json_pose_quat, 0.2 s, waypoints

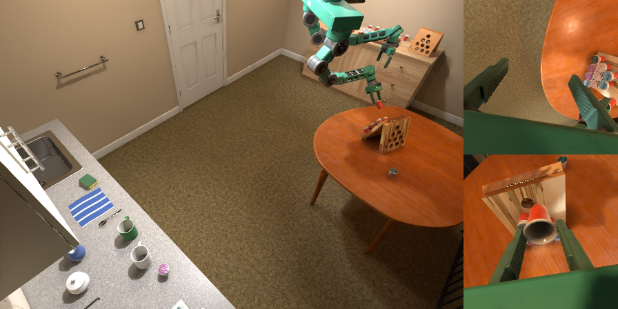R 422 -325 112, 18 -73 -66, -97 -24 1, 50. L 568 -7 255, 0 0 -100, 0 -100 0, 104. Base. Camera -886 -1790 1301, 9 67 -73, 99 -14 0
{"right": {"position": [0.422, -0.325, 0.112], "rotation": [0.257, 0.718, -0.559, 0.326], "gripper": 0.050}, "left": {"position": [0.568, -0.007, 0.255], "rotation": [0.000, 1.000, 0.000, 0.000], "gripper": 0.104}, "base": [0.000, 0.000, 0.000]}

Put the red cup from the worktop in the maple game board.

{"right": {"position": [0.456, -0.348, 0.081], "rotation": [0.228, 0.731, -0.574, 0.288], "gripper": 0.048}, "left": {"position": [0.568, -0.008, 0.255]}}
